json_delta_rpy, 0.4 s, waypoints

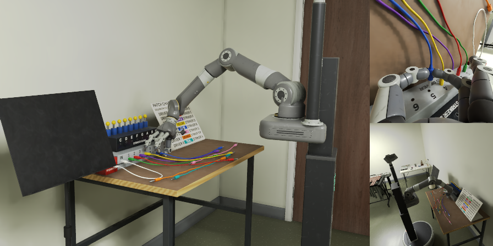R 702 26 38, 9 58 -81, 12 80 58, 5, tips 0 -17 157, 30 98 176, 0 12 160, -30 95 176. Base. Camera -202 1986 545, 36 -92 -16, -93 -37 1

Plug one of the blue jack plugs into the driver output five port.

{"arm": {"position": {"x": 9.9, "y": -2.0, "z": 0.0}, "rotation": {"roll": 0.0, "pitch": -0.1, "yaw": -0.1}, "grip": 0.00, "thumb": {"thumb_x": 0.0, "thumb_y": 15.7, "thumb_z": -9.2}, "index": {"index_x": 0.0, "index_y": -0.3, "index_z": 0.2}, "middle": {"middle_x": 0.0, "middle_y": -25.2, "middle_z": -17.4}, "ring": {"ring_x": 0.0, "ring_y": -0.2, "ring_z": 0.1}}}
